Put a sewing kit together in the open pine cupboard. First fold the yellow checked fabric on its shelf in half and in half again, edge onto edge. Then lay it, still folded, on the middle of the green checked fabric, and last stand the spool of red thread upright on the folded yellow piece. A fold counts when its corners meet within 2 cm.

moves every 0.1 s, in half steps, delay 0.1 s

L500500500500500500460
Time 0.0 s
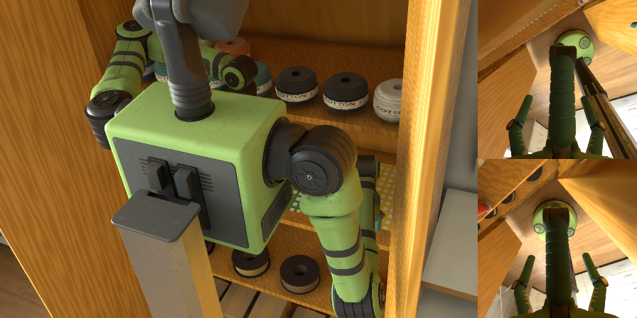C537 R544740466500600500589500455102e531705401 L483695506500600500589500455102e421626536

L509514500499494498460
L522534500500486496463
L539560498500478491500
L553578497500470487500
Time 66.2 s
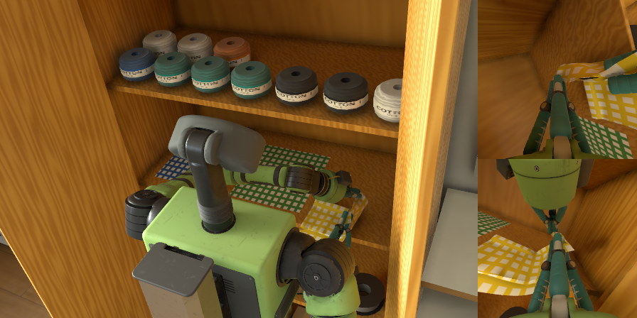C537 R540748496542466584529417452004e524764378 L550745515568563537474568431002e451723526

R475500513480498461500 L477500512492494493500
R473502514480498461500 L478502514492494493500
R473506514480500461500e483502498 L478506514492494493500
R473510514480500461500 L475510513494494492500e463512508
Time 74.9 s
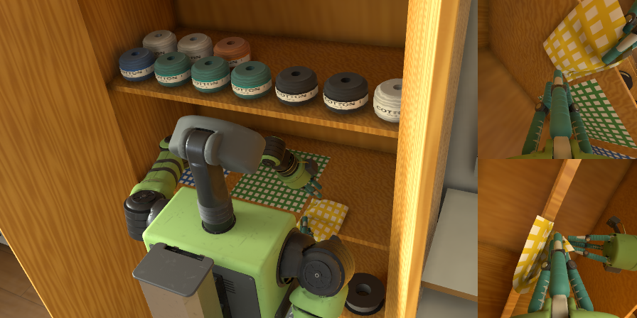C537 R514764510512500599414450510004e493763385 L524749525546586521445547431018e432709535

L524506490508516528500
L523504492506512524500
L517504493505510518500
L513502495503506514500
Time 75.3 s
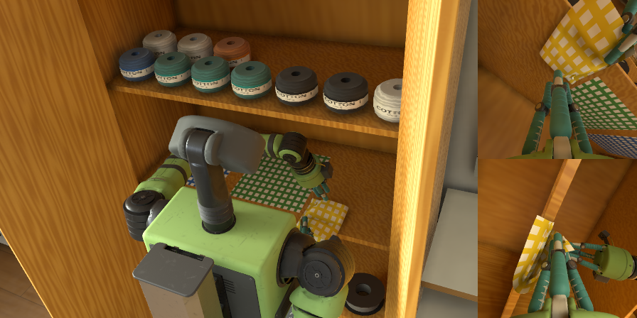C537 R514764510512500599414450510004e493763385 L529750524532592521430538439018e444704533

L506502499502504508500
hold
hold
hold
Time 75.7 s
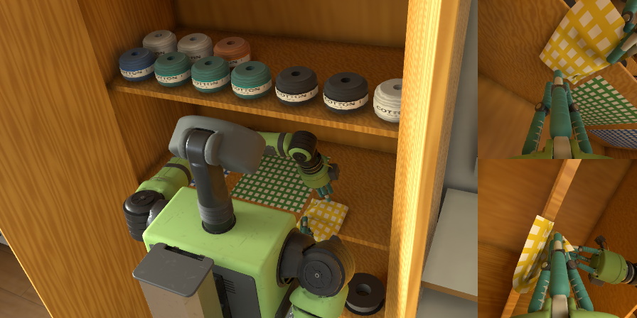C537 R514764510512500599414450510004e493764385 L531751523526594521426534442018e449703531

hold
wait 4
L497514506
L493526513
L490538519
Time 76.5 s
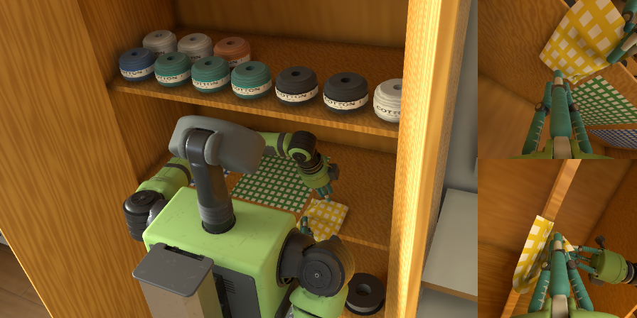C537 R514764510512500599414450510004e493764385 L531751523527594521426534442018e449703531

L490540519
L493534517
L493528513
L496522513
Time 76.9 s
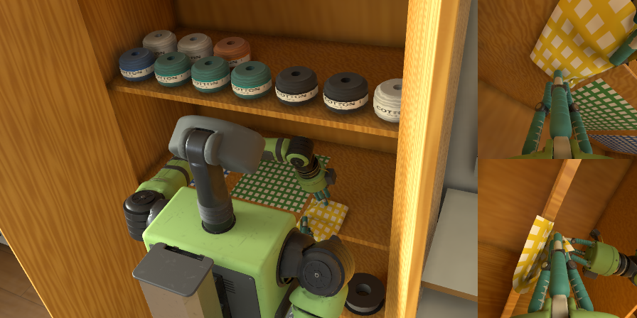C537 R514764510512500599414450510004e493764385 L529758526526594521426534442018e446707532

L494522514
L495522516
L494520514
L494516514
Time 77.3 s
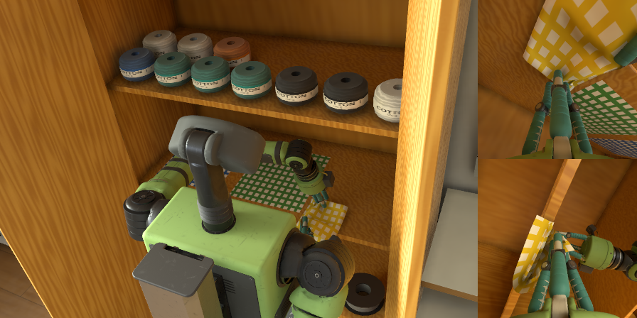C537 R514764510512500599414450510004e493764385 L528762529526594521426534442018e444709532

L495512512
L497508508
hold
hold
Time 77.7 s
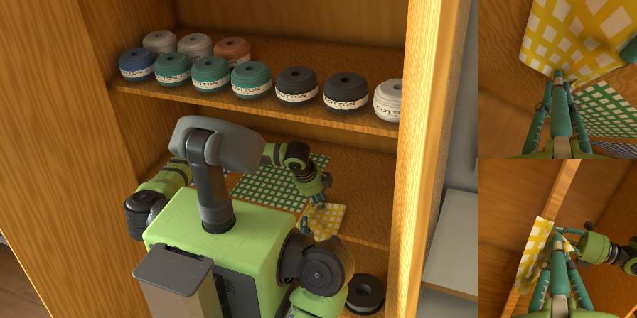C537 R514764510512500599414450510004e493764385 L527764531526594521426534442018e443710532

L500500500
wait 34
R500500500500500500516
L500502500
L500504500
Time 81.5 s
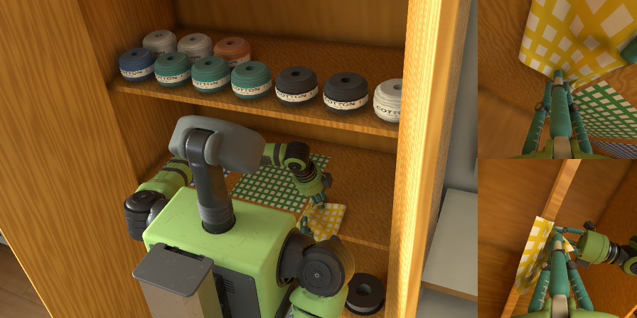C537 R514764510512500599414450510008e493764385 L527765531526594521426534442018e443710532

R499500498
R498502483
R496504466 L500502500
R496506448
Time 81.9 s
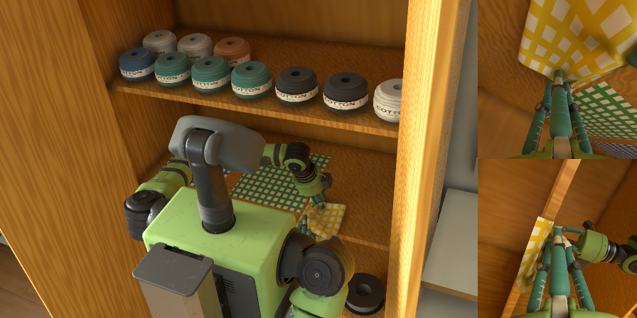C537 R514765509512500599414450510020e493763384 L527765531527594521426534442018e443710532

R496508441
R496512445
R499512455
R500508473
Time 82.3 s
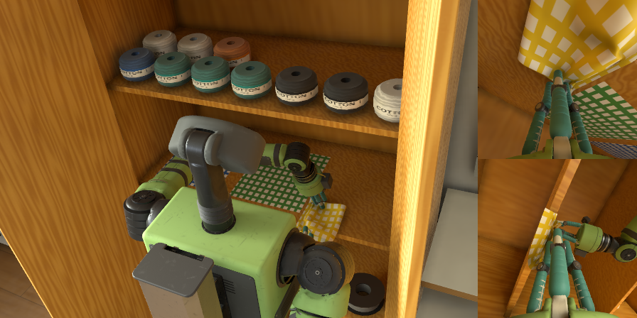C537 R513766499512500599414450510020e498760374 L527765531527594521426534442018e443710532

hold
hold
hold
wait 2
R503484501497498499500 L500502500
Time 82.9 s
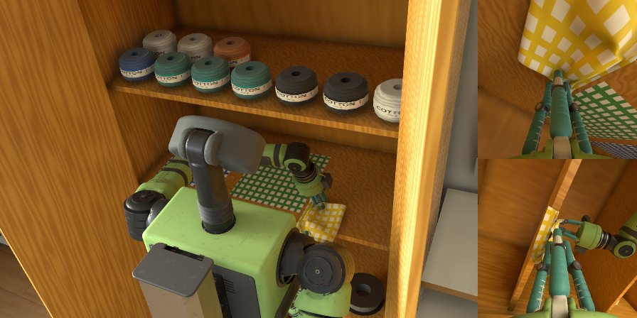C537 R513767496512500599414450510020e501758370 L527765531526594521426534442018e443710532

R506466503497496499500
R513456516496494500500 L500504500
R517458532493494499500
R524470551491494500500
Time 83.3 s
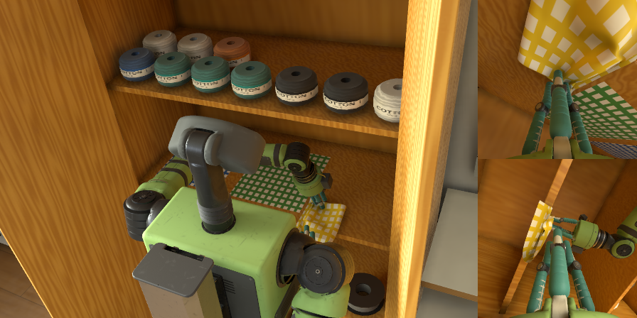C537 R514762498509502600414450509020e497758371 L527765531527594521426534442018e443711532

R527484560489494501500e466530586
R530496566492494502500e499538584
R528504562494496501500e521538575
R522514551e527530556
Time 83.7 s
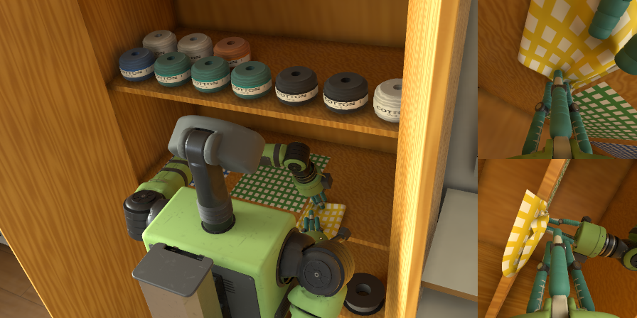C537 R519759509506507600414450508020e491763385 L527765531527594521426534442018e443710532

R516522539e526520536
R509528522e520510517
R502526508
R493520490
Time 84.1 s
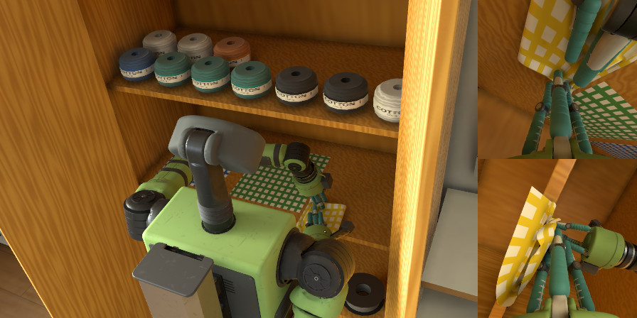C537 R521762515505508600414450509020e495767393 L527765531527594521426534442018e443710532

R483512480
R476506472
R473502469
R471506470
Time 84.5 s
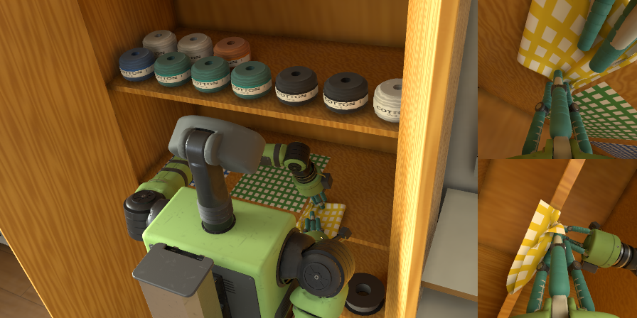C537 R518764511505508600414450509020e495766389 L527765531527594521426534442018e443710532

R471510470e484480465
R474510473e488480468
R478510475
R485508483
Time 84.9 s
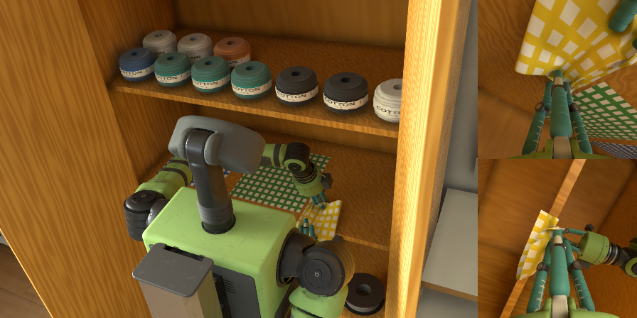C537 R513766506505508600414450509020e492762382 L527765531527594521426534442018e443710532

hold
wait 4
R501502502
hold
hold
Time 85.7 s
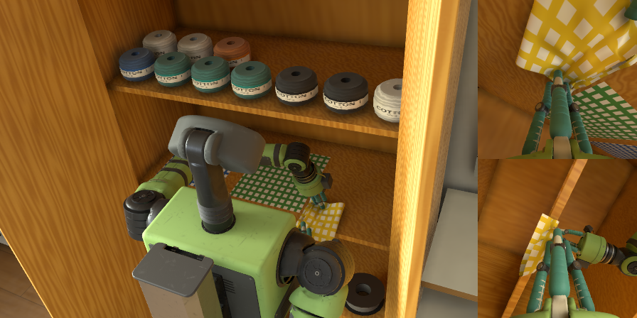C537 R512766505505508600414450509020e492761380 L527765531527594521426534442018e443710532

R503500501
hold
hold
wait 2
R499502485502506499500
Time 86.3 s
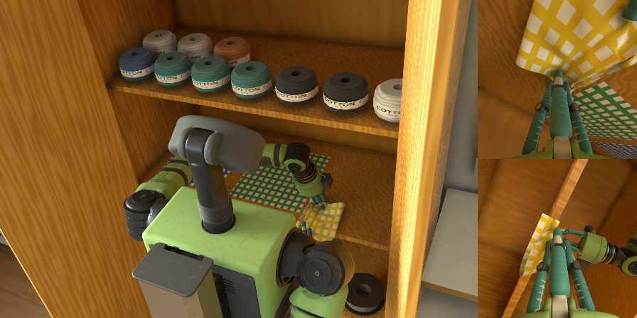C537 R512767505505508600414450509020e493761380 L527765531527594521426534442018e443710532

R502504470504512500500
R521510449506520499500
R545512438508524498500
R570514434508526498500
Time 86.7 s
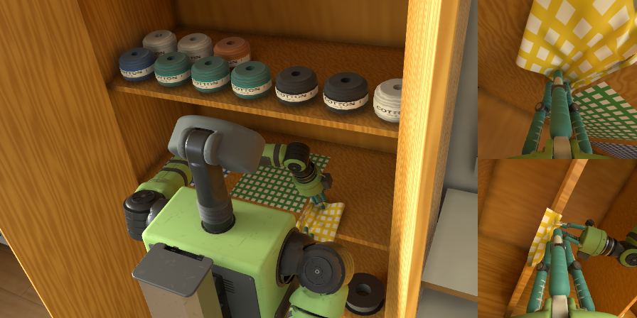C537 R514767499513506599414451514020e493758375 L527765531527594521426534442018e443710532

R585514438508524498500
R585514447506520499500
R576512456504516500500
R561508466503512501500
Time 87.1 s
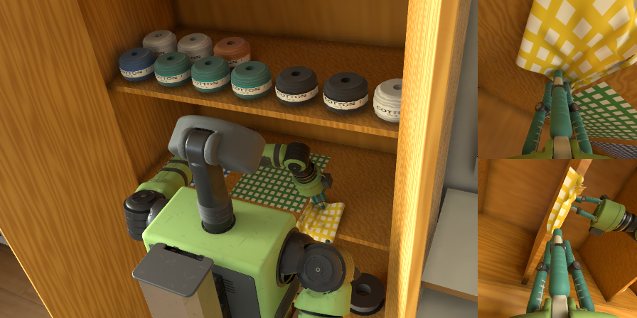C537 R528770488527501596416450524020e502755366 L527765531527594521426534442018e443710532

R545506474502510499500
R526504484
hold
hold
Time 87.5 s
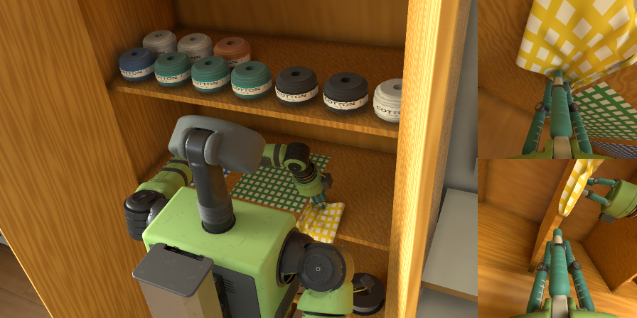C537 R536771483532500595418451527020e508753362 L527765531527594521426534442018e443710532

hold
R494500505504502507540
R489500508507502517540
R480500513510504524540
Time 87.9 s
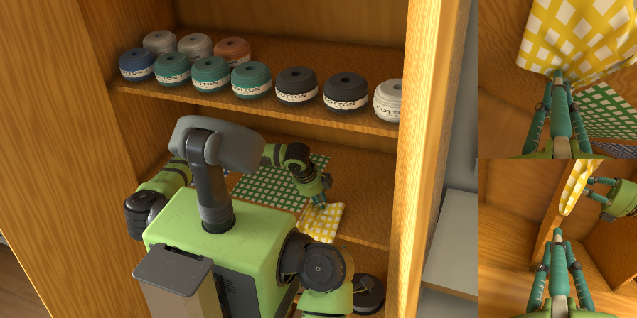C537 R535771484532499595419448527031e508753362 L527765531527594521426534442018e443710532

R476498515513504529536e472508515
R471498518516504535500e469508518
R469496518515504537500e471508518
R469496518515504537500e473508518
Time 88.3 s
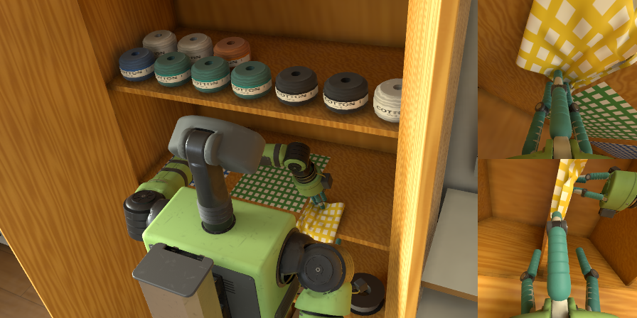C537 R531771486535498594431432524077e503755365 L527765531527594521426534442018e443710532

R469498518515504537500
R470498520515504537500
R470498520516506539500
R469498518518506538500
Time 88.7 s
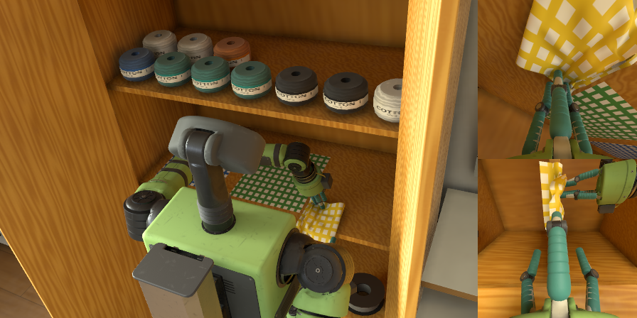C537 R525770490538498592450416519077e499756368 L527765531527594521426534442018e443711532

R469498518517504536500
R469498518517504536500
R471498518515504537500
R471498518514504536500
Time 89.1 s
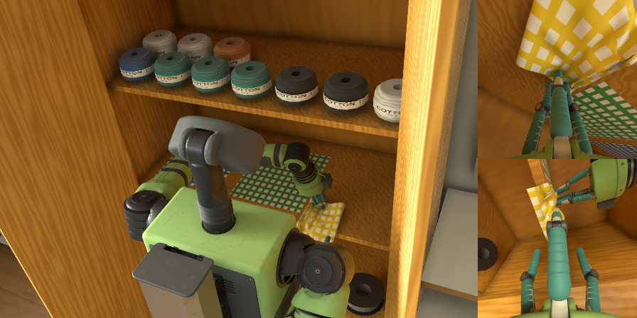C537 R520769493542498591471405511077e495757372 L527765531527594521426534442018e443711532

R473498517513504534500
R476498515513504529500
R480498513510502524500
R485500510507502519500
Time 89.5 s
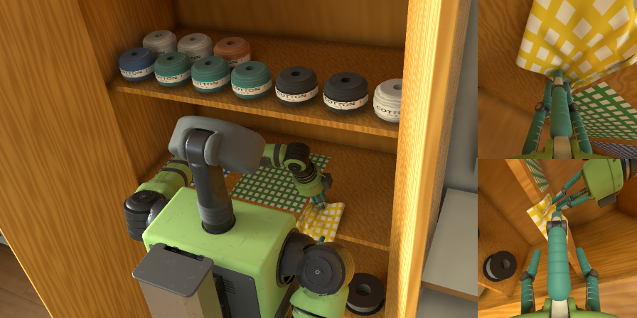C537 R515769495544499590492400503077e492758375 L527765531527594521426534442018e443711532

R490500507506502515500
Re491498505
hold
R500500500
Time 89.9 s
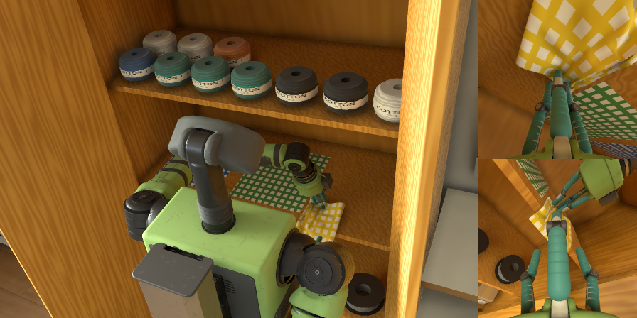C537 R513769497545500589500400500077e490759377 L527765531527594521426534442018e443711532

hold
hold
R509500513
R518502527
R528502540
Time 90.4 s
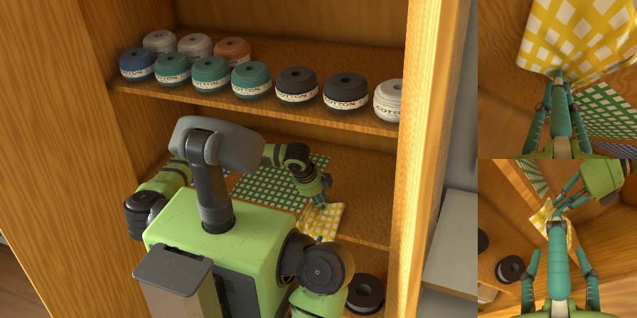C537 R514769498545500589500400500077e490758377 L527765531527594521426534442018e443711532

R532502544
R533500546e503520544
R529500543e512522541
R519498533e514518531
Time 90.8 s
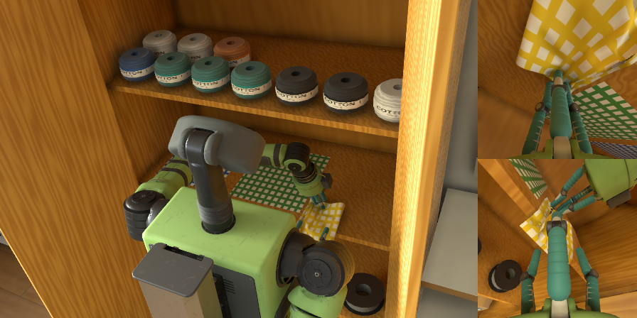C537 R519769505545500589500400500077e489761384 L527765531527594521426534442018e443710532

R511498521e507510519
R504492507e504504507
R499488498e503500496
R494482488e506498486
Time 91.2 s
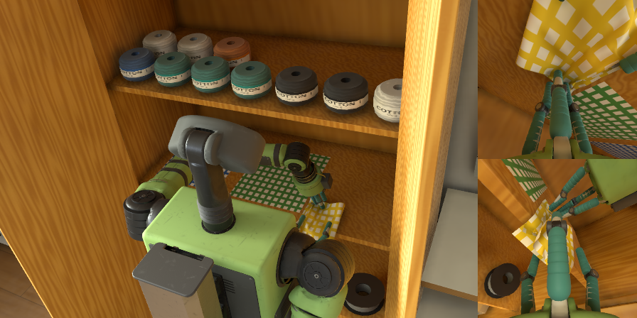C537 R521768509545500589500400500077e491764388 L527765531527594521426534442018e443710532

R491480482
R492484484
R494490489
hold
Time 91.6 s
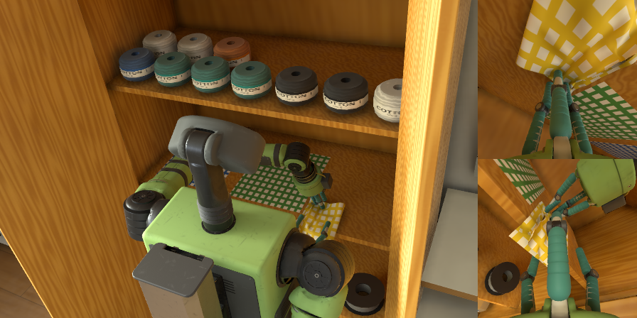C537 R520765506545500589500400500077e491763386 L527765531527594521426534442018e443711532

hold
hold
R500502500500500500460
R501504502500500500460
R501506502500500500460
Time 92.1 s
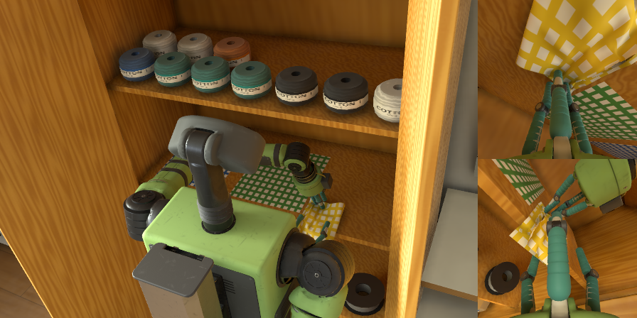C537 R519765506545500589500400500077e491763385 L527765531527594521426534442018e443710532

R501506502
R500506500
R500506500
R500504500500500500460
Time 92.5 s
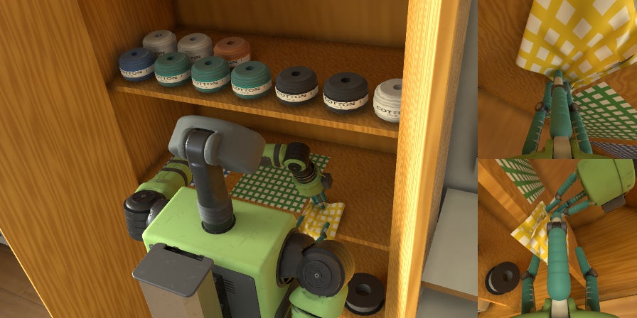C537 R519766506545500589500400500067e492763385 L527765531527594521426534442018e443710532

R500502500500500500460
R500500500500500500466
hold
hold
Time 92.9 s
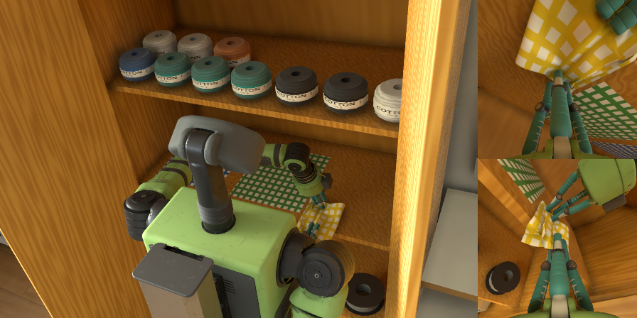C537 R519766506545500589500400500004e492763385 L527765531527594521426534442018e443710532

hold
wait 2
L494482501
L485462501
L458448511501498497500
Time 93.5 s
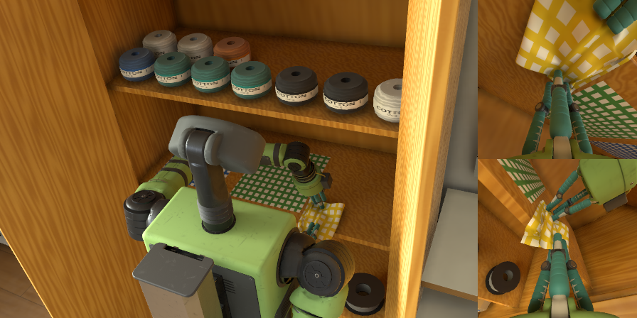C537 R519766506545500589500400500004e492763385 L526764531526594521426534442018e443710532

R500500500 L437450517501496497500e433470519
Re534512500 L443468516
Re569522502 L471484509
Re597528508
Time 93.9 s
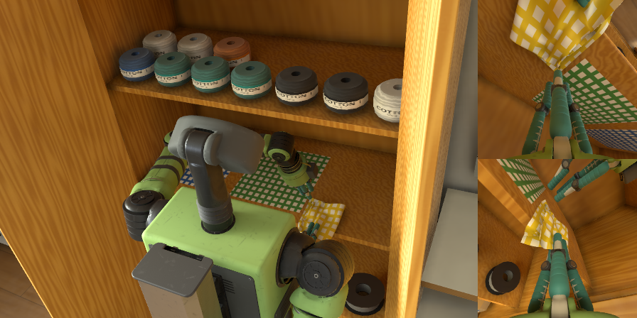C537 R519766506545500589500400500004e493764385 L517756534528593522427535441018e434706535

Re604526513
Re606522521
Re603516530 L498500501
Re601512538
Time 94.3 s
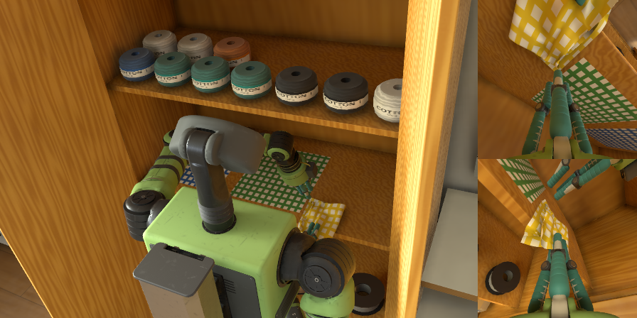C537 R519766506545500589500400500004e511768387 L517756533527594522427535441018e433705535

Re599506543
R501498502498500501500e587502545 L492498502
R503488505493500504500e554500535 L456486514501498497500
R505474509488500506500 L416476526501494497500
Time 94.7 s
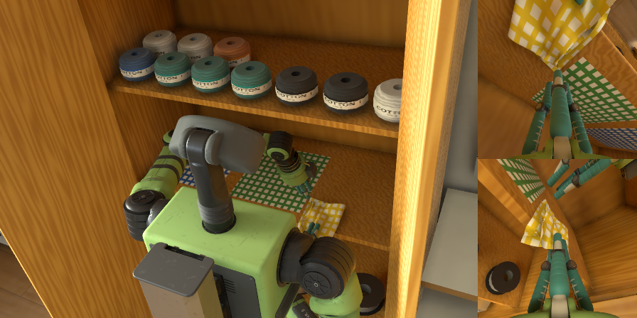C537 R520766506545500589500400500004e529770394 L516756534527594522427535441018e433705535

R506456515479500511500 L387468534502492495500
R509440522473500514500 L380468533
R512432528466498518500 L380474533501494497500
R516426535463498519500 L382480532501494497500
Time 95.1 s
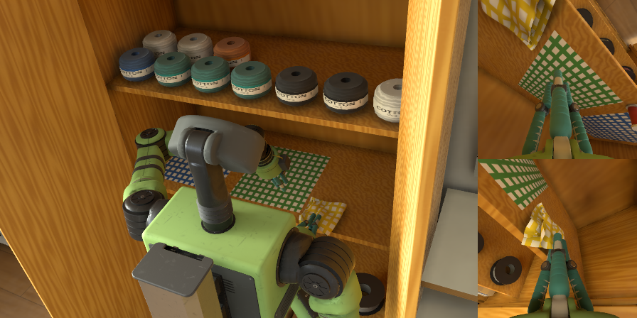C537 R521758509545515588507401514004e529771400 L497750539529593524431538439018e414703536

R514424540460496519500 L380484533501494497500
R511424546460494519500 L379486532501494497500
R505430556460494519500e459472681 L377486533501494497500
R498436569460492519500e480446691 L381488531
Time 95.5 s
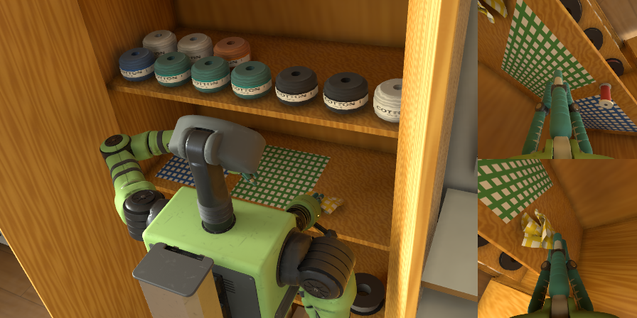C537 R524744516540541582518409537004e522772421 L475747545530592526434540436018e391702530

R489446587464492517500e497426684 L386492532500496500500
R478454601467494515500e506414659 L398498533500498500500
R467470610478496509500e510418623 L416504530
R457484613489496506500e501430588 L438504523
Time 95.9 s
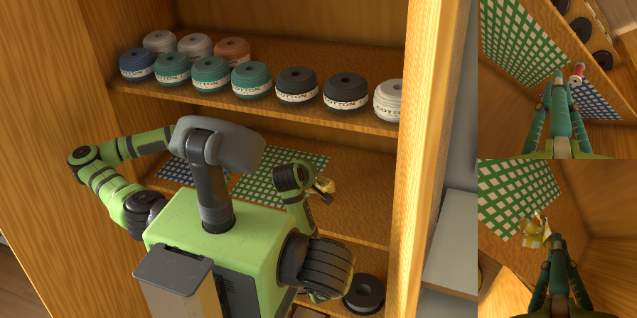C537 R521735532532561572524421556004e520761454 L456746551531591527436541435018e373700518

R452496615496496502500e501440567 L464504512
R450500616e502438560
R450500616e511430560
R450502616503498501500e515420560
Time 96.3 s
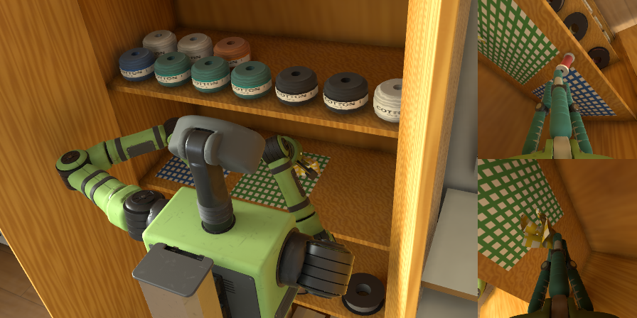C537 R513734553530565570524424560004e520748469 L449746553530591527435541435018e367699512

R456506611e518414556
R465508602e514414549
R476510584e507424539
R486510564e500442527
